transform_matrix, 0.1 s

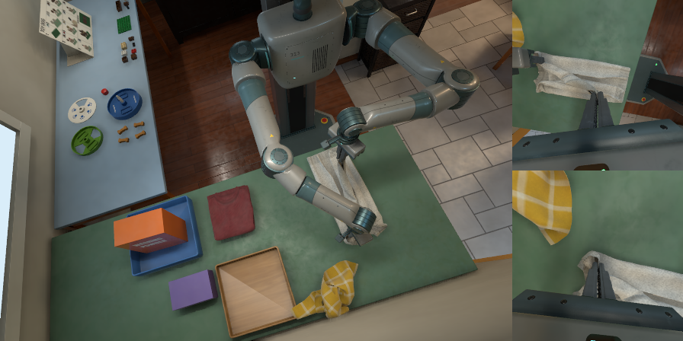R 762 -48 31, 0 0 -100, -99 -17 0, 3. L 506 -7 222, 0 0 -100, -94 -35 0, 4. Base. Camera 898 -292 1244, -40 -4 -91, 27 95 -16
right matrix: 0.167 -0.986 0.001 0.762 -0.986 -0.167 -0.001 -0.048 0.001 -0.001 -1.000 0.031; gripper: 0.003
left matrix: 0.345 -0.939 0.000 0.506 -0.939 -0.345 0.000 -0.007 0.000 0.000 -1.000 0.222; gripper: 0.004
base: 0.000 0.000 0.000

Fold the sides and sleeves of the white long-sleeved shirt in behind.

right matrix: 0.166 -0.986 0.001 0.762 -0.986 -0.166 -0.001 -0.049 0.001 -0.001 -1.000 0.031; gripper: 0.000
left matrix: 0.220 -0.976 -0.001 0.485 -0.976 -0.220 0.000 -0.026 0.000 0.001 -1.000 0.212; gripper: 0.006
